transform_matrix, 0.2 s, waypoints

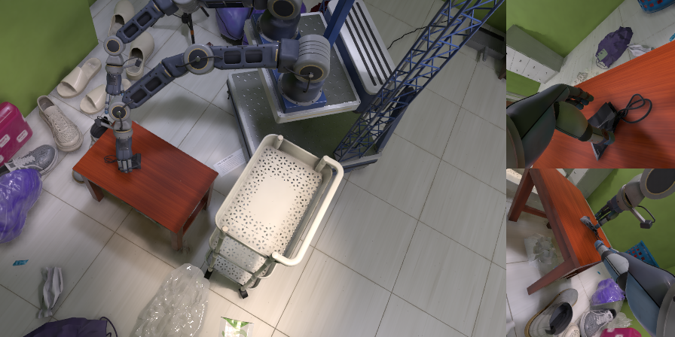R 827 -96 374, 4 13 -99, 31 94 13, 24, tips 47 87 62, 22 120 82, 4 127 89, -14 121 82. L 849 174 388, 0 0 -100, -15 -99 0, 66, tips 13 -1 105, 18 -77 106, 3 -81 105, -11 -80 102. Camera 794 878 1842, -25 -35 -90, -95 28 16
right matrix: -0.948 0.314 0.044 0.827 0.317 0.940 0.126 -0.096 -0.002 0.134 -0.991 0.374; gripper: 0.024; thumb: 0.047 0.087 0.062; index: 0.022 0.120 0.082; middle: 0.004 0.127 0.089; ring: -0.014 0.121 0.082
left matrix: 0.989 -0.145 -0.003 0.849 -0.145 -0.989 0.003 0.174 -0.003 -0.002 -1.000 0.388; gripper: 0.066; thumb: 0.013 -0.001 0.105; index: 0.018 -0.077 0.106; middle: 0.003 -0.081 0.105; ring: -0.011 -0.080 0.102

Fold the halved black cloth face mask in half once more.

right matrix: -0.948 0.314 0.044 0.827 0.317 0.940 0.126 -0.096 -0.002 0.133 -0.991 0.375; middle: 0.004 0.129 0.086
left matrix: 0.989 -0.146 -0.001 0.849 -0.146 -0.989 0.002 0.174 -0.002 -0.001 -1.000 0.374; gripper: 0.062; thumb: 0.013 -0.006 0.105; index: 0.018 -0.076 0.106; middle: 0.003 -0.080 0.105; ring: -0.011 -0.079 0.102
